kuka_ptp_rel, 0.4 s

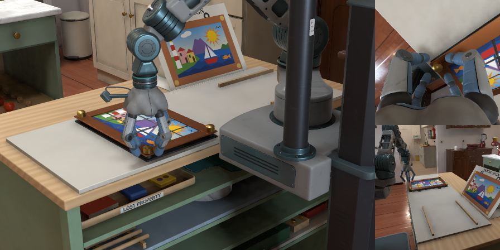R joints 44 -113 37 99 0 45 150, 329 269 850, 0 0 -100, 14 -99 0, 56, tips 0 -38 157, 38 0 157, 0 37 157, -37 0 157. Torso joints 589. Base. Camera -838 1086 1493, 72 -58 -38, -64 -77 -2

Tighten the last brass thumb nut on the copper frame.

PTP_REL {A1 0.16, A2 -0.24, A3 -2.70, A4 0.60, A5 -0.01, A6 2.10, A7 -0.41}
GRIP(56.6)
